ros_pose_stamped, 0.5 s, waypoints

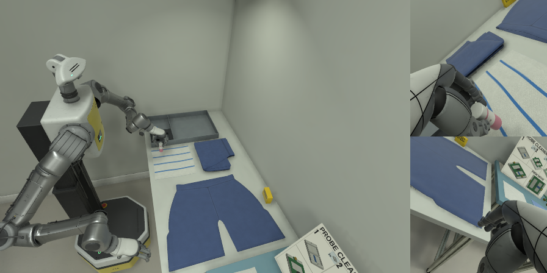R 249 -547 124, 0 0 -100, 98 -20 0, 104, tips 9 -10 133, 25 112 135, 7 113 135, -11 113 131. L 437 138 129, 0 -1 -100, -99 11 0, 19, tips 16 -33 133, 25 -69 135, 7 -68 135, -11 -64 131. Base. Camera 393 -990 1159, 23 73 -65, 97 -25 6
right_pose: {position: {x: 0.2494, y: -0.5474, z: 0.1237}, orientation: {x: -0.773, y: -0.634, z: -0.001, w: 0.002}}
right_gripper: {position: 0.1037}
right_thumb: {thumb_x: 0.0088, thumb_y: -0.0099, thumb_z: 0.1331}
right_index: {index_x: 0.0249, index_y: 0.1123, index_z: 0.1349}
right_middle: {middle_x: 0.0065, middle_y: 0.1127, middle_z: 0.1353}
right_ring: {ring_x: -0.0114, ring_y: 0.1131, ring_z: 0.1313}
left_pose: {position: {x: 0.4368, y: 0.1376, z: 0.1288}, orientation: {x: 0.669, y: -0.744, z: 0.004, w: 0.001}}
left_gripper: {position: 0.0188}
left_thumb: {thumb_x: 0.0157, thumb_y: -0.0331, thumb_z: 0.1334}
left_index: {index_x: 0.0250, index_y: -0.0685, index_z: 0.1349}
left_middle: {middle_x: 0.0067, middle_y: -0.0678, middle_z: 0.1348}
left_ring: {ring_x: -0.0110, ring_y: -0.0636, ring_z: 0.1314}
base: {forward: 0.0000, left: 0.0000, turn_left: 0.000}

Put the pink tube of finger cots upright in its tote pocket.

right_pose: {position: {x: 0.2491, y: -0.5474, z: 0.1239}, orientation: {x: -0.773, y: -0.634, z: -0.001, w: 0.002}}
left_pose: {position: {x: 0.4251, y: 0.2995, z: 0.1185}, orientation: {x: 0.707, y: -0.707, z: -0.002, w: -0.002}}
left_gripper: {position: 0.0041}
left_thumb: {thumb_x: 0.0158, thumb_y: -0.0442, thumb_z: 0.1304}
left_index: {index_x: 0.0239, index_y: -0.0615, index_z: 0.1329}
left_middle: {middle_x: 0.0066, middle_y: -0.0644, middle_z: 0.1337}
left_ring: {ring_x: -0.0110, ring_y: -0.0635, ring_z: 0.1314}
base: {forward: 0.0000, left: -0.0001, turn_left: 0.000}
